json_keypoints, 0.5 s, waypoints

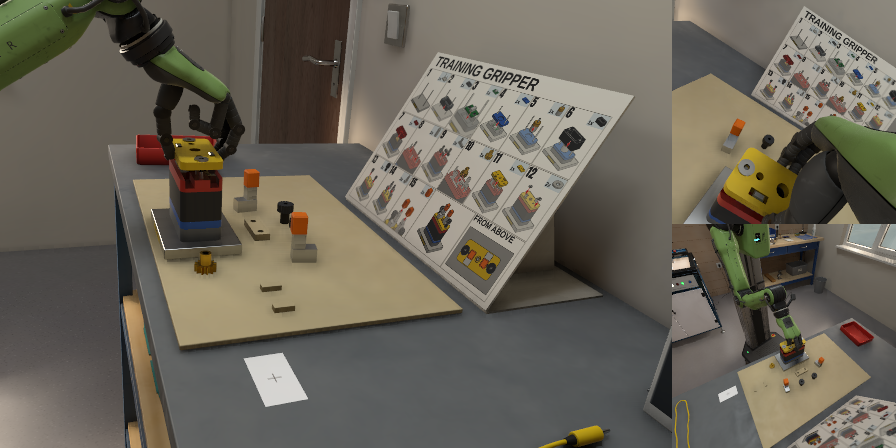R 578 -202 133, 2 7 -100, 97 -25 0, 48, tips 15 15 124, 24 78 125, 6 78 125, -10 40 59. Base. Camera 248 -919 340, 59 73 -36, 80 -60 9
{"arm": {"points": [575.6, -209.7, 252.6, 544.6, -193.3, 132.8, 610.6, -210.6, 132.8], "thumb": [15.1, 14.6, 124.3], "index": [24.1, 77.8, 125.2], "middle": [6.4, 77.9, 125.3], "ring": [-10.0, 40.5, 58.6]}, "base": [0.0, 0.0, 0.000]}

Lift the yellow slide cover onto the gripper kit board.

{"arm": {"points": [575.8, -209.9, 278.2, 551.9, -195.2, 158.5, 603.8, -209.3, 158.5], "thumb": [17.0, 41.2, 118.4], "index": [22.7, 63.3, 122.6], "middle": [5.9, 64.4, 121.5], "ring": [-10.0, 41.4, 56.6]}, "base": [-0.1, 0.0, 0.000]}
